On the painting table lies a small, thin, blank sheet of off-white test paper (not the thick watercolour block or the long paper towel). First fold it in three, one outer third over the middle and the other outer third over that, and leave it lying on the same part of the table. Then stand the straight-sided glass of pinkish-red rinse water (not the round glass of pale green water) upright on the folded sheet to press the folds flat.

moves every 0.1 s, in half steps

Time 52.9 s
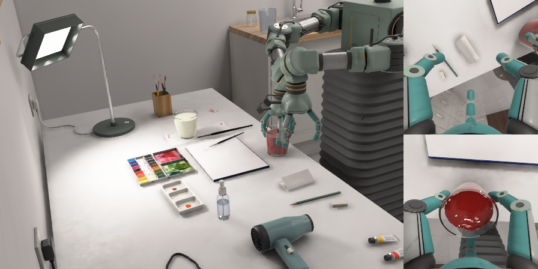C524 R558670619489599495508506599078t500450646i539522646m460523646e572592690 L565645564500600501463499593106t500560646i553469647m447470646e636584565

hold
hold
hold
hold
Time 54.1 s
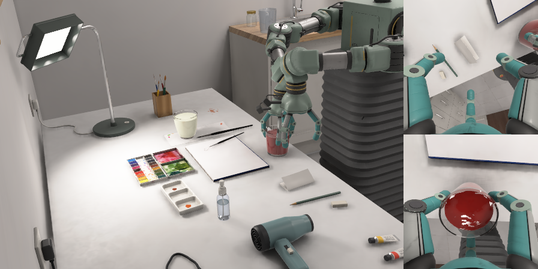C524 R558670619489599495508506599078t500450646i539522646m460523646e572592690 L565645564500600501463499593106t500560646i553469647m447470646e636584565

R501500504
hold
R503504503t500519497i476487493m526485493
Rt500507500i491496499m509495499
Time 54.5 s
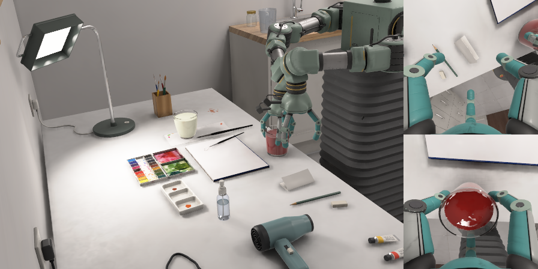C524 R558670619489599495508506599078t500450646i539521646m460523646e572592690 L565645564500600501463499593106t500560646i553469647m447470646e636584565

R504502504t500499500i500501500m499500500
Rt500498500i501501500m498501500
Rt500497500i502502500m497501500
Rt500497500i502502500m496502500
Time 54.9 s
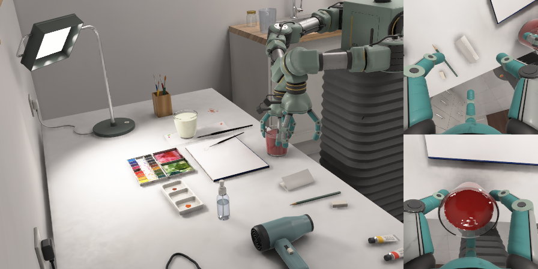C524 R558671619489599495508506599084t500447646i542522646m459525646e572593690 L565645564500600501463499593106t500560646i553469647m447470646e636584565

Rt500489500i512509500m488506500
hold
Rt500495500i508506500m492504500
Rt500501500
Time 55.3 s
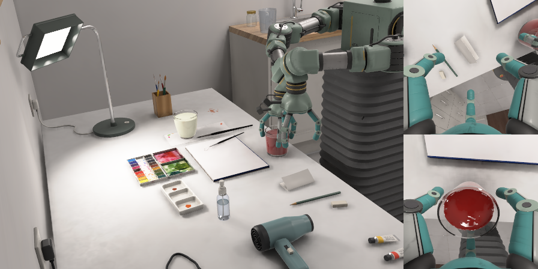C524 R558671619489599495508506599107t500437646i553530647m448530647e572593690 L565645564500600501463499593106t500560646i553469647m447470646e636584565

hold
hold
R501494504
R501480504
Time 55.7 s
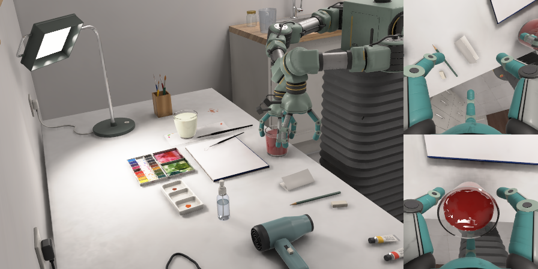C524 R558671619489599495508506599106t500439646i553531647m447530647e572593690 L565645564500600501463499593106t500560646i553469647m447470646e636584565

R501462504
R503436503
R501418504
R497406514
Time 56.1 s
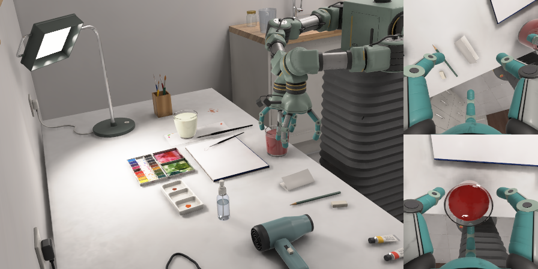C524 R558664619489599495508506599106t500439646i553531647m447530647e571587691 L565645564500600501463499593106t500560646i553469647m447470646e636584565

R493408533 L503496506
R481424565 L500498517
R472442595 L498500534e487514507
R463460618e453472611 L495502559
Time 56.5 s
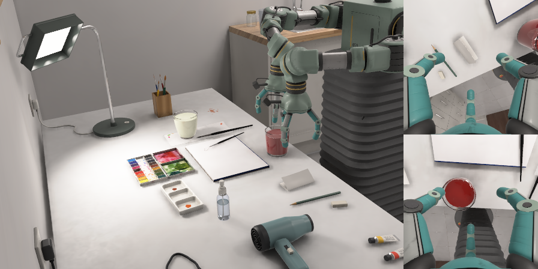C524 R555649628488599495508506599106t500439646i553531647m447530647e566576701 L564645566500600501463499593106t500560646i553469647m447470646e636585565

R461466626e458478615 L493504582
R461470629e465484619 L490506602
R461468626 L490506613
R461470626 L490506619
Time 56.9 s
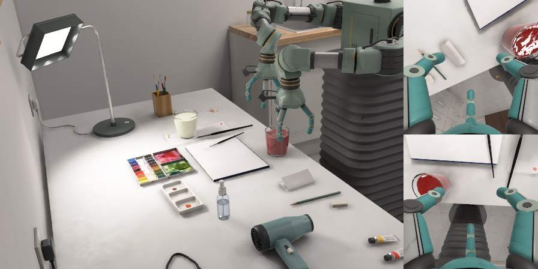C524 R549644647489599495508506599106t500439646i553531647m447530647e559572722 L563646579500600500463500593106t500560646i553469647m447470646e632588568

R462470625 L489506620
R465472619 L489508620
R467474608 L489508620
R473480585 L490508610
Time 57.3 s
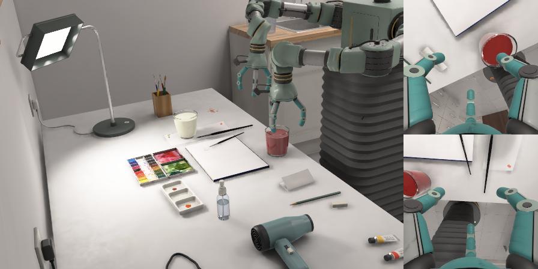C524 R541639670489599495508506599106t500439646i553531647m447530647e557568742 L560648603500600500463500593106t500560646i553469647m447470646e625589574

R481484560 L491506598500500500500
R492490534 L494504575
L496502552
L499500527
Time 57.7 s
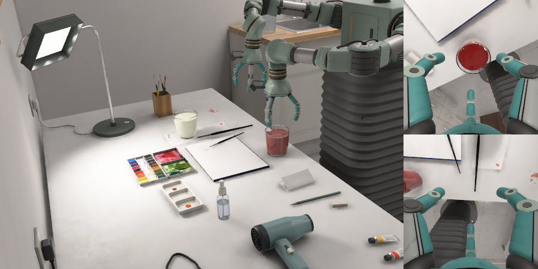C524 R539637678489599495508506599106t500439646i553531647m447530647e558567750 L559650616500600500463500593106t500560646i553469647m447470646e619591580

hold
L503498503
hold
R503498500
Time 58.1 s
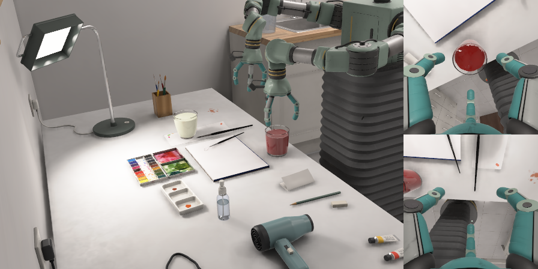C524 R539637678489599495508506599106t500439646i553531647m447530647e558567750 L558650619500600500463500593106t500560646i553469647m447470646e618591581

hold
hold
R501500499 L501498499
hold
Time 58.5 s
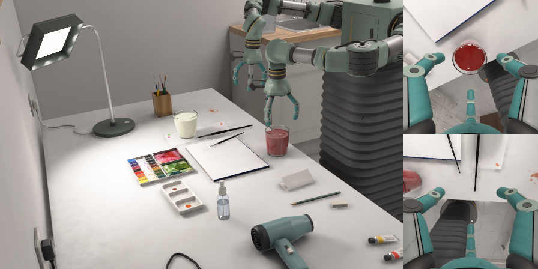C524 R539637678489599495508506599106t500439646i553531647m447530647e558567750 L558650619500600500463500593106t500560646i553469647m447470646e618591581

hold
hold
hold
hold
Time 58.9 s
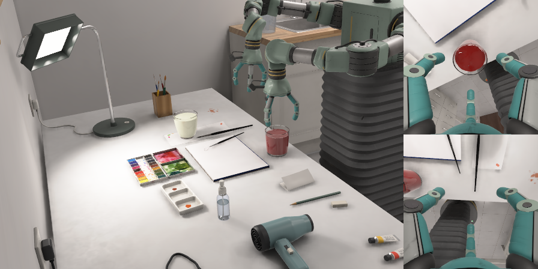C524 R538638678489599495508506599106t500439646i553531647m447530647e558567749 L558650618500600500463500593106t500560646i553469647m447470646e618591581

hold
hold
hold
hold
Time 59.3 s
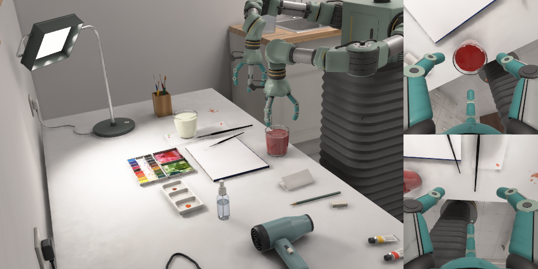C524 R538638678489599495508506599106t500439646i553531647m447530647e558567749 L558650618500600500463500593106t500560646i553469647m447470646e618591581

hold
hold
hold
hold
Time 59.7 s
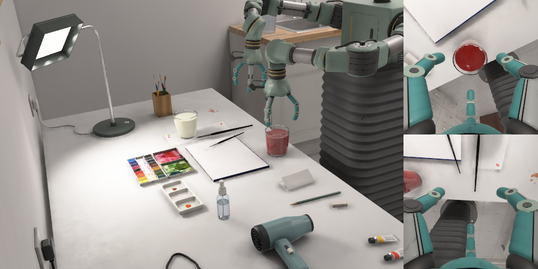C524 R538638678489599495508506599106t500439646i553531647m447530647e558567749 L558650618500600500463500593106t500560646i553469647m447470646e618591581

L501514499
L500532500
L500552500
L500560500
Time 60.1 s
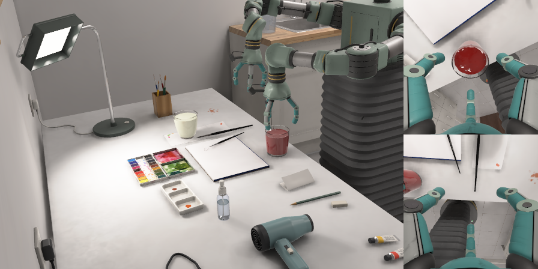C524 R538637678489599495508506599106t500439646i553531647m447530647e558567749 L558653618500600500463500593106t500560646i553469647m447470646e618594581

L500564500
L501564501
L501556501
L503546500
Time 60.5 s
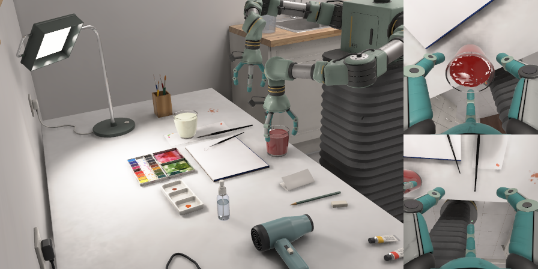C524 R538638678489599495508506599106t500439646i553531647m447530647e558567749 L558666618500600500463500593106t500560646i553469647m447470646e618601582

L503528500
hold
hold
Lt500495500i496502500m504502500
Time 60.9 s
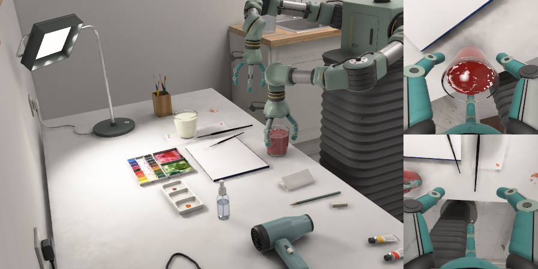C524 R538637678489599495508506599106t500439646i553531647m447530647e558567749 L558670618500600500463500593106t500560646i553469647m447470646e618603583

Lt500487500i489506500m511506500
Lm511506500
Li490506500m511506500
Lt500497500i490506500m510506500
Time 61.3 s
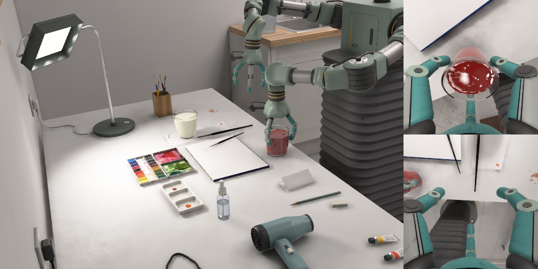C524 R538637678489599495508506599106t500439646i553531647m447530647e558567749 L558670618500600500463500593083t500549646i543475647m457475646e618603583

Lt500510500i500501500m499500500
Lt500499500i490506499m511506499
Lt500488499i478512495m523513495
Lt500477496i469518490m532518490
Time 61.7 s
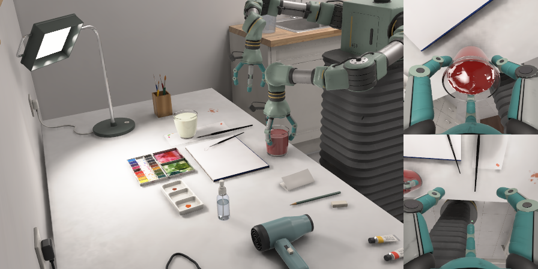C524 R538637678489599495508506599106t500439646i553531647m447530647e558567749 L558670618500600500463500593080t500550647i541478647m458477647e619603583

Li470516490
hold
Lt500482497m530516491
hold
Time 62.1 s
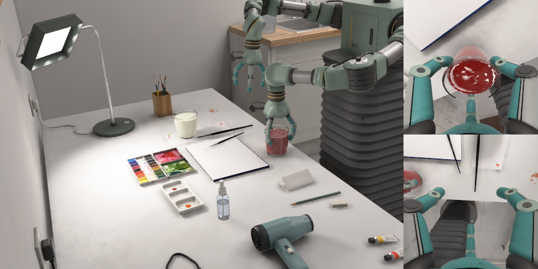C524 R538638678489599495508506599106t500439646i553531647m447530647e558567749 L558670618500600500463500593078t500549646i541478646m459478646e618603583

hold
hold
Lt500476495i466518488m534518488
hold
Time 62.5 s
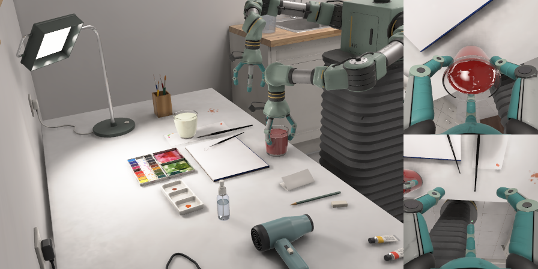C524 R538638678489599495508506599106t500439646i553531647m447530647e558567749 L557670618500600500463500593078t500549646i541479646m460478646e618603583

hold
hold
hold
hold
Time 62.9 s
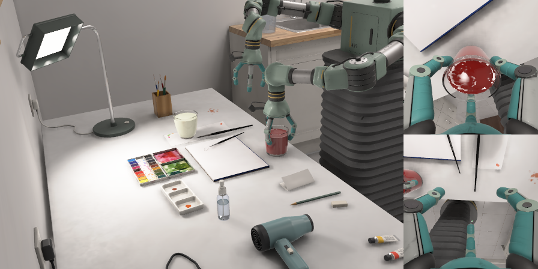C524 R538638678489599495508506599106t500439646i553531647m447530647e558567749 L557670618500600500463500593078t500549646i541479646m460478646e618603583

hold
hold
hold
hold
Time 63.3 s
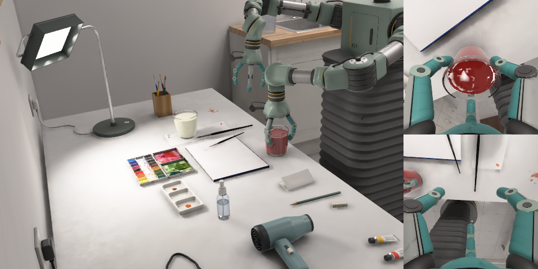C524 R538638678489599495508506599106t500439646i553531647m447530647e558567749 L558670618500600500463500593078t500549646i541479646m460478646e618603583

hold
hold
hold
hold
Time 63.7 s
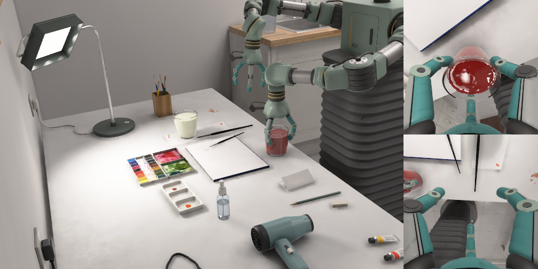C524 R538638678489599495508506599106t500439646i553531647m447530647e558567749 L558670618500600500463500593078t500549646i541479646m460478646e618603583

L503494500
L503482500e496500504
L503466500
L501444499
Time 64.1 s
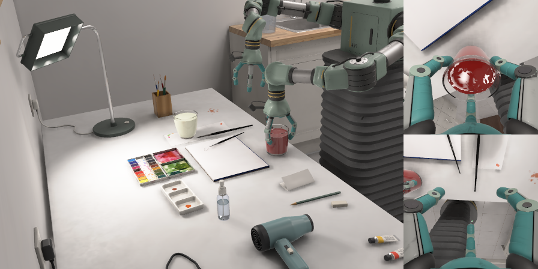C524 R538638678489599495508506599106t500439646i553531647m447530647e558567749 L558669618500600500463500593078t500549646i541479646m460478646e619603582

L503430491
L507428473
L511438449
L515460419
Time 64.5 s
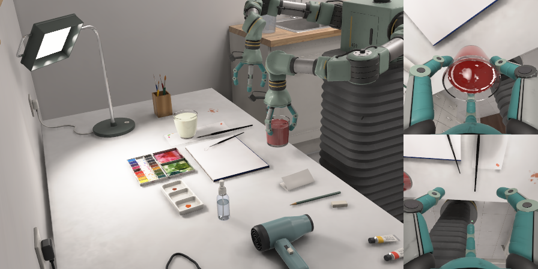C524 R538638678489599495508506599106t500439646i553531647m447530647e558567749 L558658614500600500463500593078t500549646i541479646m460478646e620596579

L517478399
L520488388
L520490385
L520490385
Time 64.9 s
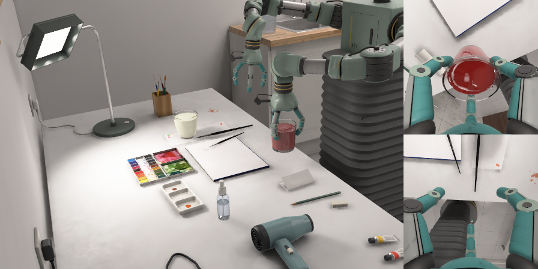C524 R538638678489599495508506599106t500439646i553531647m447530647e558567749 L561656596500600501463499593078t500549646i541479646m460478646e628593572

L518490387
L518492387
L520492388e524500481
L520492391
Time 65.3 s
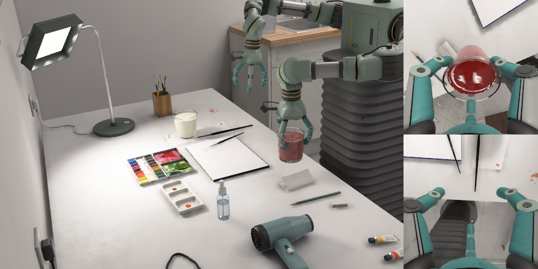C524 R538638678489599495508506599106t500439646i553531647m447530647e558567749 L564655576500600501463499593078t500549646i541479646m460478646e634591566

L517496399
L513510423
L511528449
L507538476
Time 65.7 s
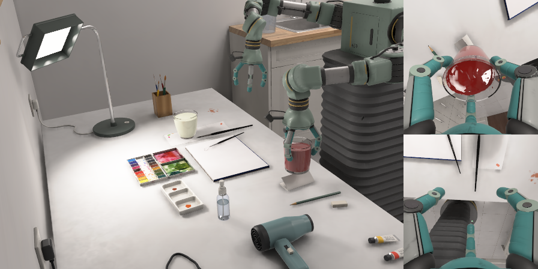C524 R539637677489599495508506599106t500439646i553531647m447530647e558567749 L566658560500600501463499593078t500549646i541479646m460478646e637593565

L503540491
L501530501
L501524504
L503518503
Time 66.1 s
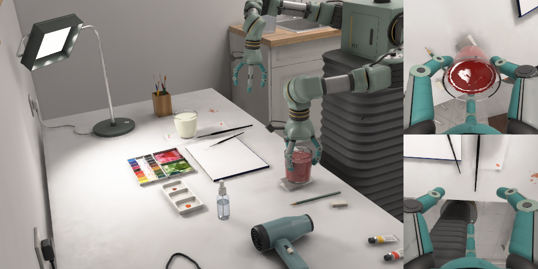C524 R538638677489599495508506599106t500439646i553531647m447530647e558567749 L566665559500600501463499593078t500549646i541479646m460478646e637597565

L503518503
L503518503
L501518504
L503518503
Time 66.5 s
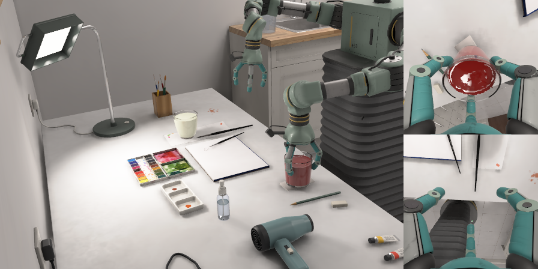C524 R539637677489599495508506599106t500439646i553531647m447530647e558567749 L566668559500600500463499593078t500549646i541479646m460478646e637599566

L503522503
L504522501
hold
hold
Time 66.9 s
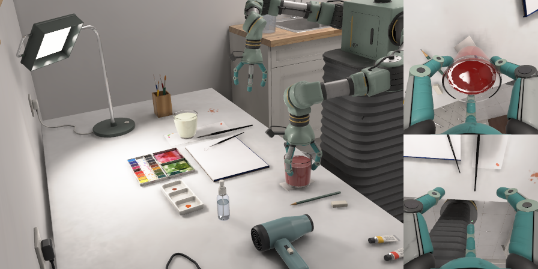C524 R539637678489599495508506599106t500439646i553531647m447530647e558568749 L566669559499600500463500593078t500549646i541479646m460478646e636599566

hold
hold
hold
hold
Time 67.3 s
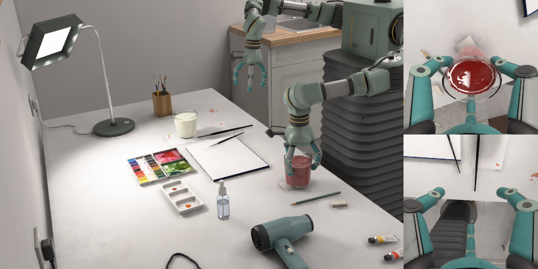C524 R539637678489599495508506599106t500439646i553531647m447530647e558568749 L566669559499600500463500593078t500549646i540479646m460478646e636599566

hold
hold
hold
hold
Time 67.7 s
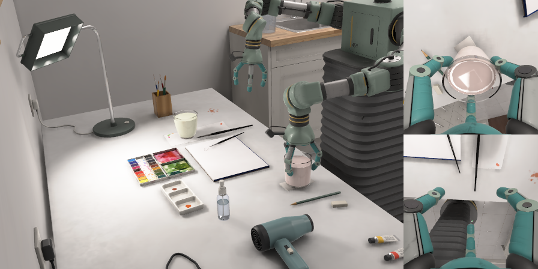C524 R539637678489599495508506599106t500439646i553531647m447530647e558568749 L566669559499600500463500593078t500549646i540479646m460478646e636599566

L504508501
L504500501t500482497i474514493m526514493
L504500501t500494499i491505499m509505499
Lt500501500i501500500m499500500
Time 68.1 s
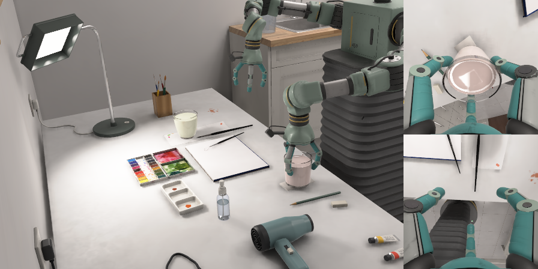C524 R538638678489599495508506599106t500439646i553531647m447530647e558568749 L566669559500600500463500593079t500550646i541479646m459478646e636599566

Lt500502500i502499500m499499500
Lt500503500i503499500m498498500
L504500501t500503500i503498500m497498500
Lt500511500i511493500m489493500
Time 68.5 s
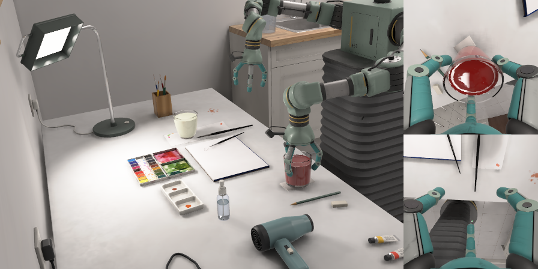C524 R538637678489599495508506599106t500439646i553531647m447530647e558568749 L566669559500600500463500593085t500554646i543477646m457476646e636599566

R501498501 Lt500512500i510493500
Lt500508500i507494500m493495500
Lt500500501
Lt500497500
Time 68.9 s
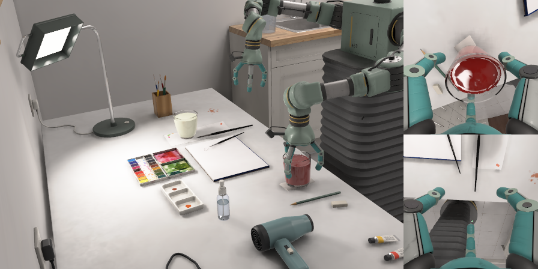C524 R538637678489599495508506599106t500439646i553531647m447530647e558568749 L566669559500600500463500593107t500564646i552470646m448470646e637599566

hold
L503494503
L503480503
L503462503
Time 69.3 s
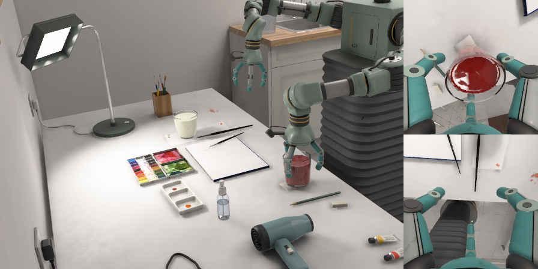C524 R538638678489599495508506599106t500439646i553531647m447530647e558568749 L566669559500600500463500593105t500561646i552470646m448470646e637599565

L501438501
L504422501
L510412501
L523408503
